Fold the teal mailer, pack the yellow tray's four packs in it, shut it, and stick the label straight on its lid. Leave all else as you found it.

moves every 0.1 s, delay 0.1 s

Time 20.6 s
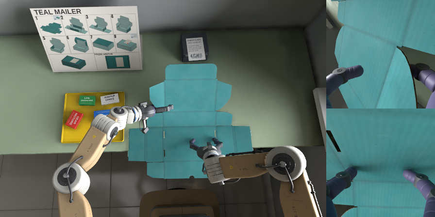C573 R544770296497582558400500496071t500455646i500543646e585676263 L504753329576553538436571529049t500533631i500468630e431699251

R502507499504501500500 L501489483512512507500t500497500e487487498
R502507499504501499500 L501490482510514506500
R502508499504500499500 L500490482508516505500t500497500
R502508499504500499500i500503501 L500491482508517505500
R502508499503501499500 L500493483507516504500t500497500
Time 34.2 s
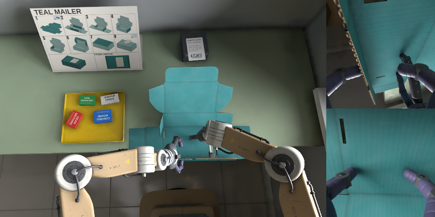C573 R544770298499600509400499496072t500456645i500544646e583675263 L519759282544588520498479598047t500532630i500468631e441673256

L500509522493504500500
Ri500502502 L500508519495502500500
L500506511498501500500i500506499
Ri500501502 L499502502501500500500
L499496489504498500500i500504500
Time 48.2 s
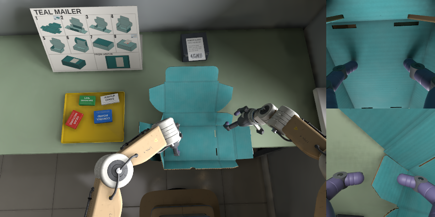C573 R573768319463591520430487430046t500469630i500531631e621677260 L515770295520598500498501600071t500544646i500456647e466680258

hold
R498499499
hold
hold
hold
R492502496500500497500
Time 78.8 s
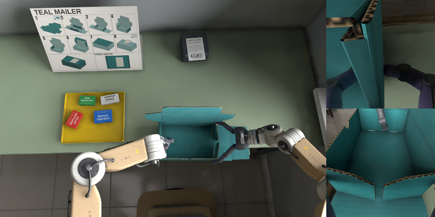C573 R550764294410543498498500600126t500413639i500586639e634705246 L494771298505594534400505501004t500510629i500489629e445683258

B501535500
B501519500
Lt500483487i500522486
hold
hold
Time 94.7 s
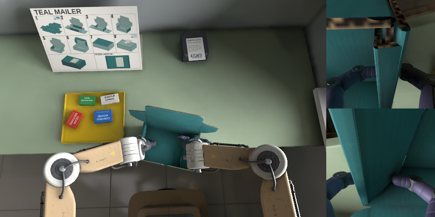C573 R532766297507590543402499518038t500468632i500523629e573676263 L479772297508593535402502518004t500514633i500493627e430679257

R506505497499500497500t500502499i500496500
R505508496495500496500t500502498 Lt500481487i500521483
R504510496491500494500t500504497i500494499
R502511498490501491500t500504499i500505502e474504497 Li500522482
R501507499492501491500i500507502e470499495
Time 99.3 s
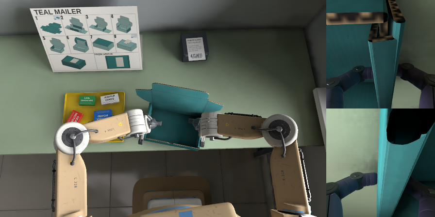C573 R542772317503594534402497518004t500490630i500511629e584678284 L485772319509594533402503519004t500515633i500494625e435679278

B512496500
hold
hold
hold
Ri500480489
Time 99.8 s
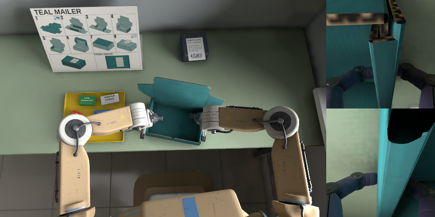C573 R544772322503594534402497518004t500490630i500511629e586678290 L487772324509594533402503519004t500515633i500494625e436679284

hold
hold
R497499504500499500500t500517485i500482491 L500499501500498499500t500484493i500520478
R496499511500497499500t500514488i500487495 L498499503500496499500t500487495i500516486
R493499518500494499500t500511490i500491498 L496499506501494500500t500490495i500512490
R491499523500492500500t500510492i500494500 L494499508501493500500t500491496i500509494
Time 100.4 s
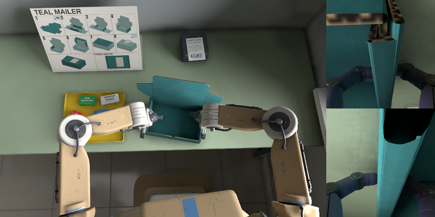C573 R543772326503594534401498515004t500490630i500511629e585678290 L486772325508594534401503515005t500515633i500494625e436679284

R488499529501491500500t500508493i500496500 L492499510500491500500t500492496i500507496
R486498533501490500500t500507494i500496499 L491499511500489499500i500506497
R486498531501490500500t500506496i500497499 L492499510500490500500t500493496i500504498
R488498526501491500500t500505496 L493499509500491500500
R490498520501493500500t500505497 L495499507501493500500i500503499
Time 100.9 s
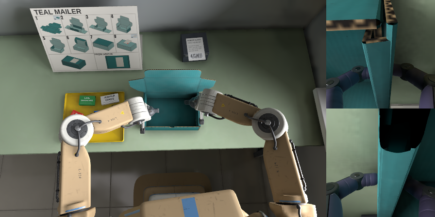C573 R537772341498594534400499499005t500490629i500511631e579680290 L481772331502594535400503499005t500514633i500493626e437680284

R493497514501495500500i500498499 L497499504502495501500t500494497
R495497506 L499499502508498503500
Rt500504497 L500499500515499505500
L501499499519500506500
R499499498 L502499499519501507500
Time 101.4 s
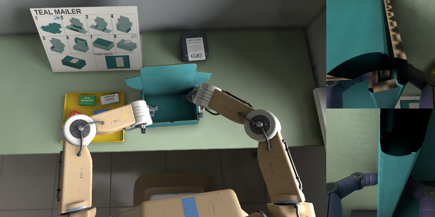C573 R535772347496594535400499493005t500490629i500512631e574682289 L479772334495588548400499493005t500514632i500492626e439681284

L502499500519501507500
L502500501518501506500i500503499e519510501
L502501500512501503500
L502503500
L501506501
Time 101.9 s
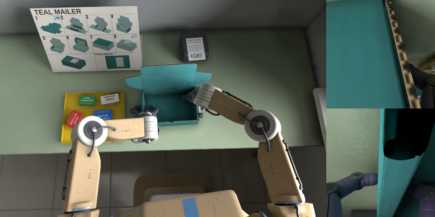C573 R535772347496594535400499493005t500490629i500512630e574682289 L479771335488572568401491493005t500515633i500493626e445685285

L501508501
Rt500504498 Lt500492495i500499502
hold
L500506500503501499500
hold
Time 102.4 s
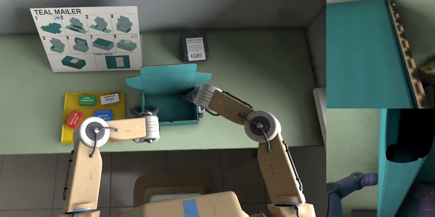C573 R535772347496594535400499493005t500490629i500512630e574682289 L479772335487573567401490492006t500515632i500492627e446686284

hold
L501508499
L501511499
L501511499
hold
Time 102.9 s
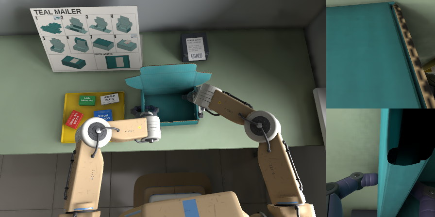C573 R535772347496594535400499493005t500490628i500512630e574682289 L479773335485572567401489490006t500515631i500492628e448687284

hold
Lt500488494i500507496
Lt500482489i500515490
Lt500478486i500519486
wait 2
R499500497t500503499i500498499
R499500494t500502499
R499500491i500499500
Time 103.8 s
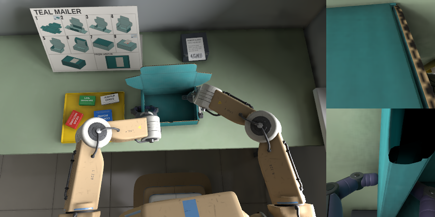C573 R535772346496594535400499493005t500490628i500512630e574682289 L479773335485573567401489490004t500514631i500493627e448687284

R499499488t500502499
R498499486
R498498486e505495500
R498498486e502495501
R498498488
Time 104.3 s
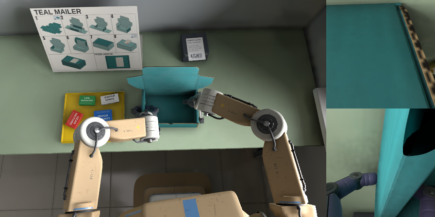C573 R536772341496594535400499493007t500489630i500512631e578680290 L479774335487573567401490492004t500513631i500492627e446687284

R498499492
hold
hold
R498499496500504500500t500502499i500500499
R498499493500507500500
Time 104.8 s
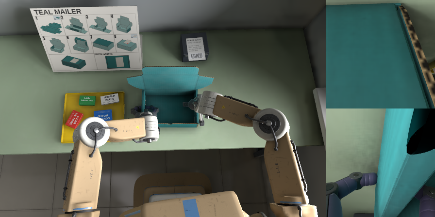C573 R536772339496594535400499494007t500489630i500512631e579679290 L479773335488573567401490492004t500513631i500492627e446687284

R498499490500505500500i500501500
R498499489
R498499491
R498499492t500501500i500499500
R498499494i500499499
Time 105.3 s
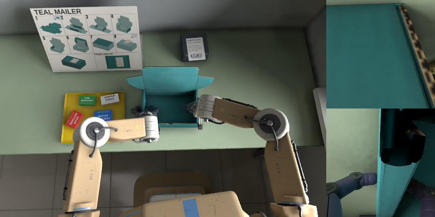C573 R536772335498594535400498500008t500488630i500513631e579679290 L479773335488573567401490492004t500513631i500492627e446687284

hold
R498499498
hold
R498499499501500500500t500502499i500499500
R498498499507500498500t500504497i500496498
R499498499515500496500t500505497i500495497
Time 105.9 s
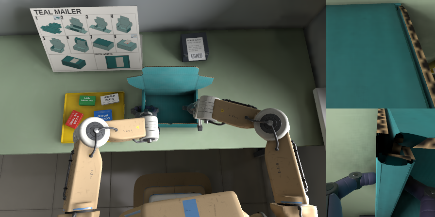C573 R536772334499593537400499500008t500488631i500512630e579679290 L479773335487573567401490492004t500513631i500492627e446687284

R499499499519500494500
R499499499519500494500i500496498
R498499499519499494500e480508498
R498500500518499495500i500497499
R498502500512499497500
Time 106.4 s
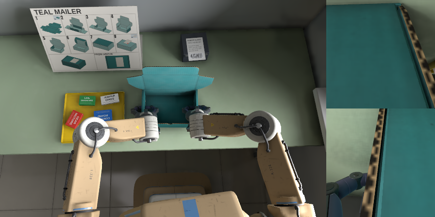C573 R536771335506577564400508500005t500489630i500511629e573682289 L479773335487573567401490492004t500513631i500492627e446687284

R498506499
R498509499e499515499
R499511499e499518498
R499513499e498518498
R499515499e495515498
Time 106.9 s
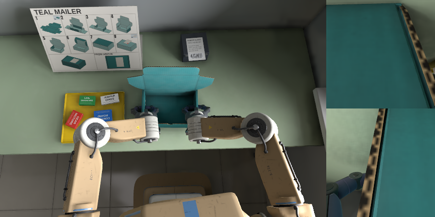C573 R536772335507574567400510500005t500488630i500510629e572685289 L479773335487573567401490492004t500513631i500492627e447687284

Ri500497499
hold
hold
R500508499505501502500t500509495i500491495
R500503499504501505500t500515491i500483489
